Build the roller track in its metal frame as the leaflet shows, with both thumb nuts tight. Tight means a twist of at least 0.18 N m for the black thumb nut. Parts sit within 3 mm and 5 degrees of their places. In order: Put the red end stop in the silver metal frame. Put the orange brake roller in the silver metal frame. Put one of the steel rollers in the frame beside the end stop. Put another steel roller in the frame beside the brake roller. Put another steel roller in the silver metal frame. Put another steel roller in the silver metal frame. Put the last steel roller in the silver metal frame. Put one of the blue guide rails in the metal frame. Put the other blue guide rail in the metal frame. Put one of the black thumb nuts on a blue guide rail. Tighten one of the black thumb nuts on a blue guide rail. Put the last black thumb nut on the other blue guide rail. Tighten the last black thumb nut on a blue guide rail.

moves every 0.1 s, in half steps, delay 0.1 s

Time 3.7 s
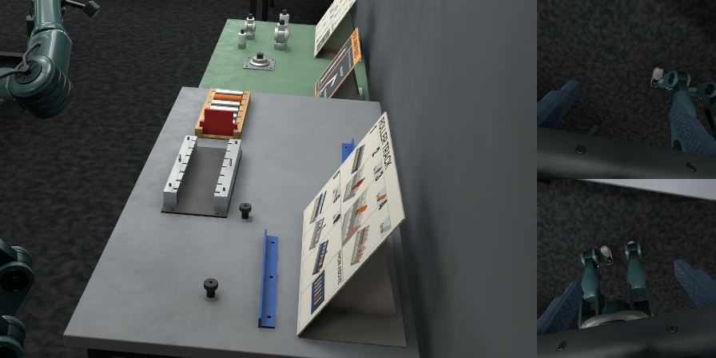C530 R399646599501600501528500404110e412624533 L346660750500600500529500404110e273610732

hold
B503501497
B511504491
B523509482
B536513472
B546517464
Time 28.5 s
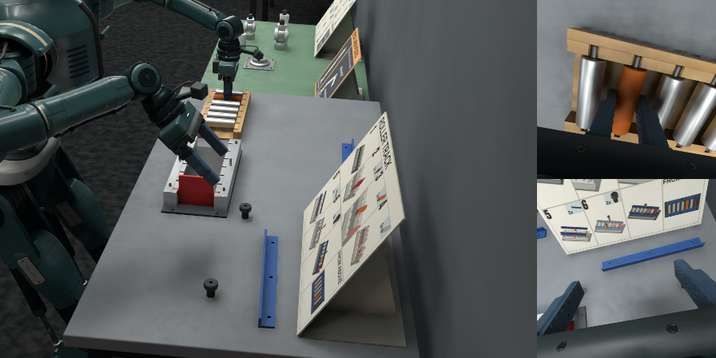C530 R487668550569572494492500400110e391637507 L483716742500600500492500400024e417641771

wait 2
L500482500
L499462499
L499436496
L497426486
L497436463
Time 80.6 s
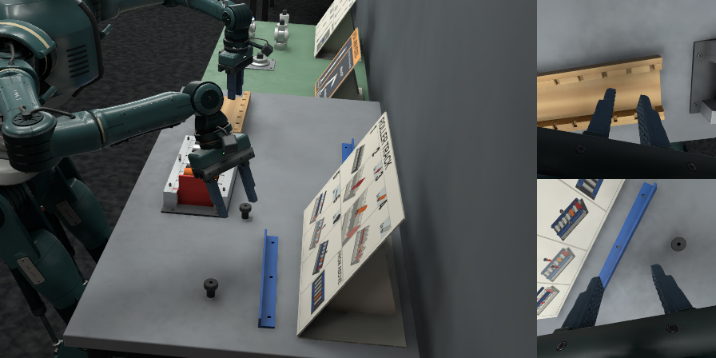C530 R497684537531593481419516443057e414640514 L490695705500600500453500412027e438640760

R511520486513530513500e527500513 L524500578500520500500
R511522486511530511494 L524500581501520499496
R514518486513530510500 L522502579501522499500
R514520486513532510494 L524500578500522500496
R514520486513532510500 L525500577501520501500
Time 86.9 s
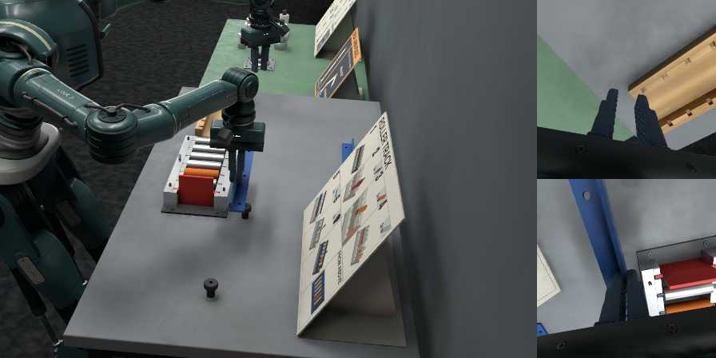C530 R492695591500600499400500506004e442646536 L505695753500600500419500442022e431639765

R478498575
R478498575e525496534
R481498575 Le500498500
R481498575
R480502576
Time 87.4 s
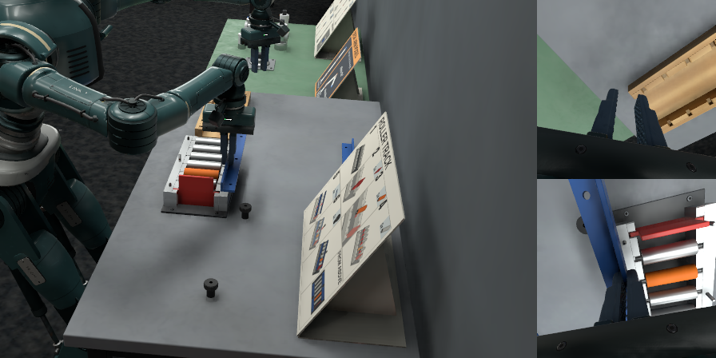C530 R487695610500600499400500506004e449645546 L505695753501600500419500442022e431638765

R478512575501502499500
R487514555
R493518530
R499522510501500501500
R500522503
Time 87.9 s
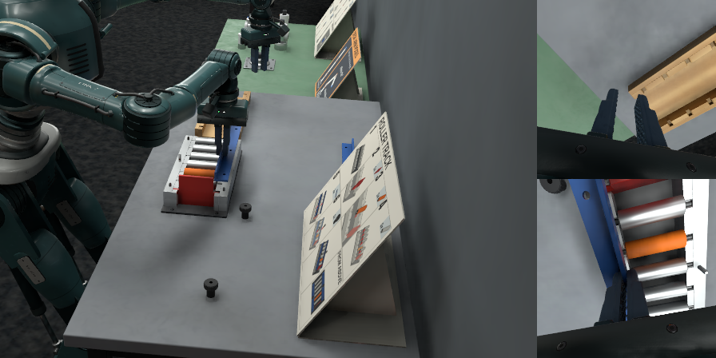C530 R484699622500600499400500507004e452648554 L505695753500600500419500442022e431639765

R500514500
hold
hold
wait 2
R503502500
R503504500
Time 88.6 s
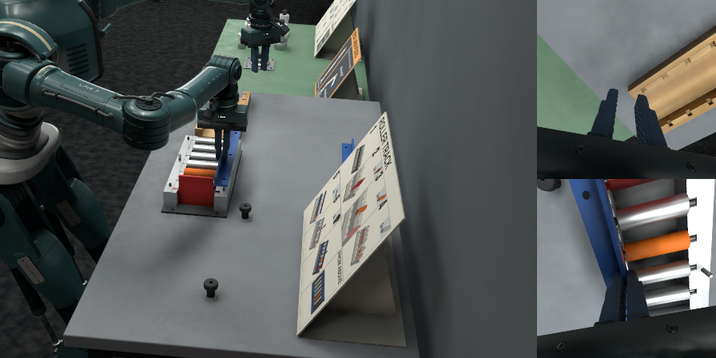C530 R484701622500600499400500507004e452649554 L505695753500600500419500442022e431639765

R500506500
R499508501
R500508500
R500508500
R500506500
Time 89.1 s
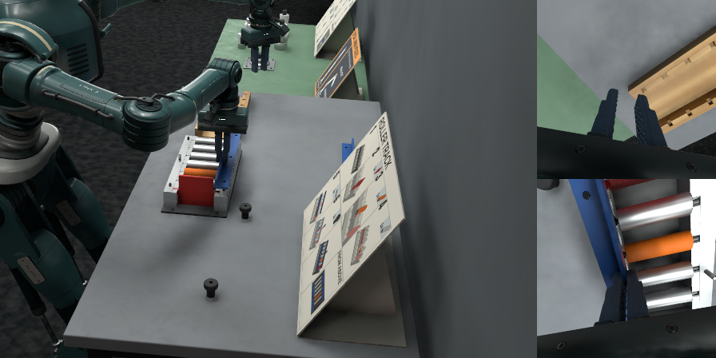C530 R484703622500600499400500507004e452650554 L505695753500600500419500442022e431639765

R500506500
R500506500
R500508500
R500508500
R501508501
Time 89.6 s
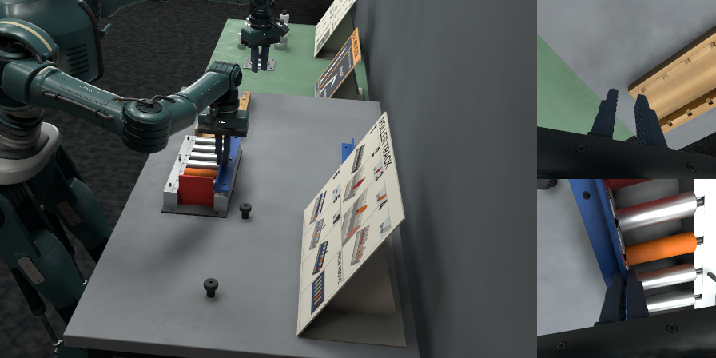C530 R484705622500600499400500507004e452650554 L505695753500600500419500442022e431639765

R501508501
R500508500
R500508500
hold
hold
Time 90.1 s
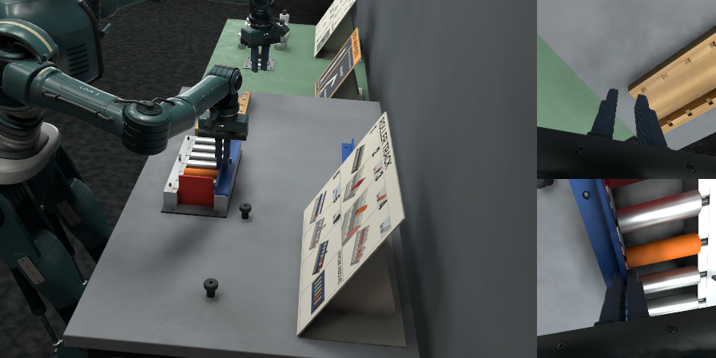C530 R484707622500600499400500507004e452651554 L505695753500600500419500442022e431639765

hold
R500502500
R500504500
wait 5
R500500500
hold
hold
hold
R500500500500500500515
R500500500500500500510
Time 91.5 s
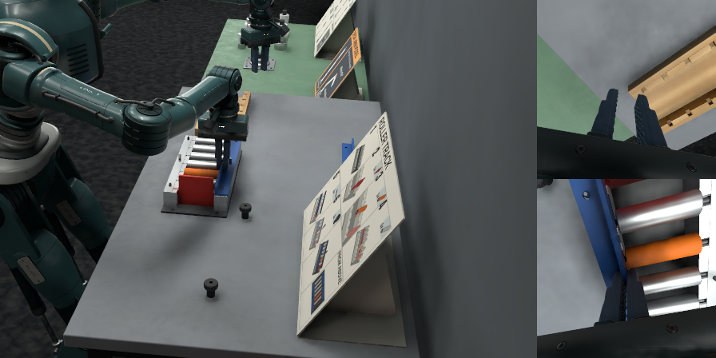C530 R484707622500600499400500507006e452651554 L505695753500600500419500442022e431639765

hold
hold
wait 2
R500488500
R500474500
R501452499
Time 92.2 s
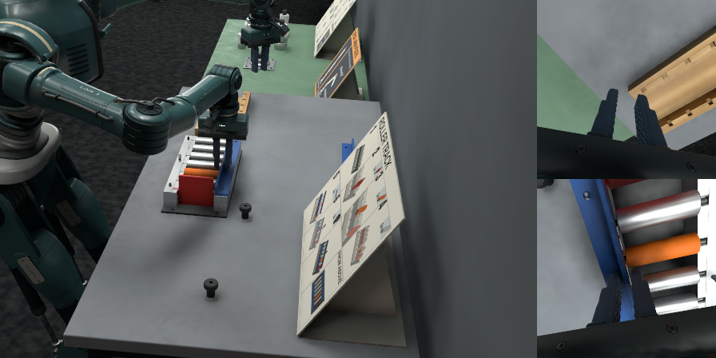C530 R484705622500600499400500507014e452650554 L505695753500600500419500442022e431639765

R503440494
R507444482
R514458469500500500505
R523476452
R527490439500500500506
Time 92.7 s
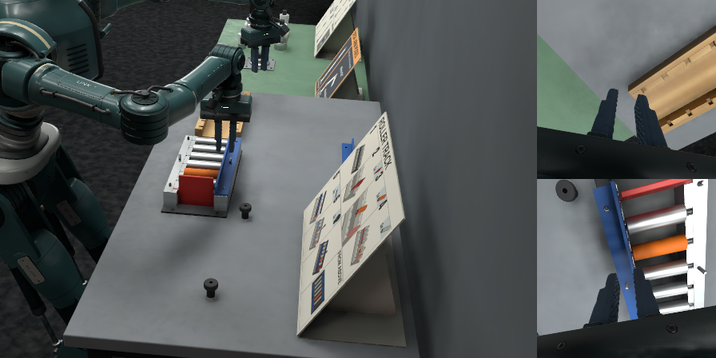C530 R488693615500600499400500507024e451644550 L505695753500600500419500442022e431639765

R530498431
R531500432500500500505
R531500432
R530500434499502501506
R527500439
